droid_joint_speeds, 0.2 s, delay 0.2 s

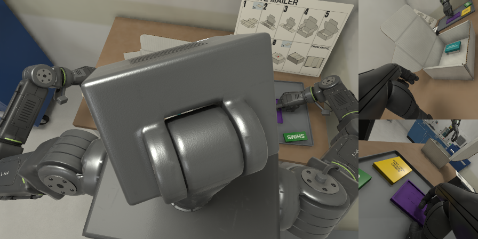R joints 55 48 -77 45 125 -77 -114, 495 -356 815, -1 8 -100, -10 99 8, 17, tips 14 18 90, 14 58 92, 5 37 63, -8 34 56, -18 33 50. L joints -25 55 26 114 91 -63 -44, 397 368 954, 12 -12 -98, -70 69 -17, 81, tips 13 7 104, 17 -86 105, 4 -87 105, -11 -86 103, -23 -86 87. Torso joints 782. Base. Camera 3 9 1652, 41 6 -91, 16 -99 1

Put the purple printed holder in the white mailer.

[-0.01, -0.10, 0.01, -0.16, -0.01, -0.02, -0.07, 0.89, -0.002, 0.007, 0.000, -0.002, 0.006, 0.003, 0.000, 0.000, 0.000, 0.000, 0.000, 0.000, 0.000, 0.000, 0.000, 0.00, 0.00, 0.00, 0.00, 0.00, 0.00, 0.00, 0.01, 0.000, 0.000, 0.000, 0.000, 0.000, 0.000, 0.000, 0.000, 0.000, 0.000, 0.000, 0.000, 0.000, 0.000, 0.000, 0.000, 0.000, 0.000, 0.00]
